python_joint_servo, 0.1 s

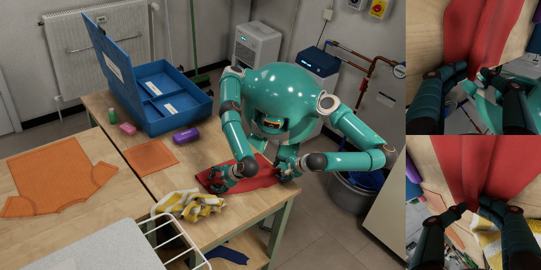R joints 133 13 -106 29 98 -114 -22, 609 -87 839, -16 -61 -78, 47 65 -60, 21, tips 0 -20 145, 12 18 146, -12 18 147. L joints 91 78 -50 113 -53 76 -65, 418 125 838, -31 -58 -75, -35 -66 66, 24, tips 0 21 146, 12 -20 147, -12 -20 147. Torso joints 306. Base. Camera 1546 273 1925, -70 -31 -64, -44 90 4
right.servo_j([2.326, 0.226, -1.851, 0.505, 1.719, -1.997, -0.377])
right.gripper.move(0.021)
right.move_thumb(0.000, -0.020, 0.145)
right.move_index(0.012, 0.018, 0.146)
right.move_middle(-0.012, 0.018, 0.147)
left.servo_j([1.582, 1.369, -0.873, 1.971, -0.927, 1.324, -1.137])
left.gripper.move(0.024)
left.move_thumb(0.000, 0.021, 0.146)
left.move_index(0.012, -0.020, 0.147)
left.move_middle(-0.012, -0.020, 0.147)
torso.move(0.306)
base.move(0.000, 0.000, 0.000)

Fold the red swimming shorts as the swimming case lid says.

right.servo_j([2.347, 0.275, -1.825, 0.603, 1.732, -1.966, -0.317])
right.gripper.move(0.030)
right.move_thumb(0.000, -0.025, 0.145)
right.move_index(0.012, 0.023, 0.146)
right.move_middle(-0.012, 0.023, 0.147)
left.servo_j([1.580, 1.378, -0.866, 1.954, -0.916, 1.341, -1.154])
left.gripper.move(0.030)
left.move_thumb(0.000, 0.024, 0.145)
left.move_index(0.012, -0.024, 0.147)
left.move_middle(-0.012, -0.024, 0.147)
